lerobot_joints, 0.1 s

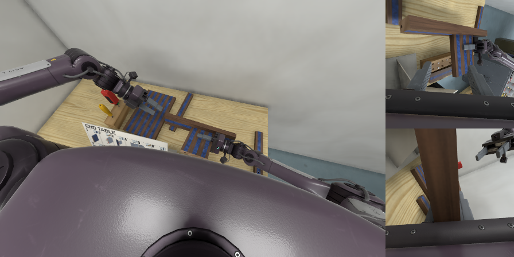R joints 28 41 -85 87 1 40 140, 358 47 169, 10 100 -2, 32 -1 95, 22. L joints 93 88 -109 113 -55 35 -60, 383 259 306, 0 -71 -71, 0 -71 71, 62. Torso joints 821. Base. Camera 115 17 790, 42 11 -90, 25 -97 0
{"right_j1.pos": 28.0, "right_j2.pos": 41.0, "right_j3.pos": -85.1, "right_j4.pos": 87.3, "right_j5.pos": 0.8, "right_j6.pos": 40.1, "right_j7.pos": 140.2, "right_grip.pos": 20, "left_j1.pos": 93.4, "left_j2.pos": 87.7, "left_j3.pos": -108.7, "left_j4.pos": 112.8, "left_j5.pos": -55.0, "left_j6.pos": 34.8, "left_j7.pos": -59.9, "left_grip.pos": 56, "t1.pos": 820.9, "forward.pos": 0.0, "left.pos": 0.0, "turn_left.pos": 0.0}

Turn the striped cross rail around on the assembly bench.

{"right_j1.pos": 26.2, "right_j2.pos": 39.4, "right_j3.pos": -81.8, "right_j4.pos": 85.3, "right_j5.pos": -3.4, "right_j6.pos": 41.1, "right_j7.pos": 150.4, "right_grip.pos": 0, "left_j1.pos": 93.3, "left_j2.pos": 87.8, "left_j3.pos": -108.7, "left_j4.pos": 112.9, "left_j5.pos": -55.0, "left_j6.pos": 34.7, "left_j7.pos": -59.9, "left_grip.pos": 56, "t1.pos": 821.1, "forward.pos": -0.1, "left.pos": -0.2, "turn_left.pos": 0.0}
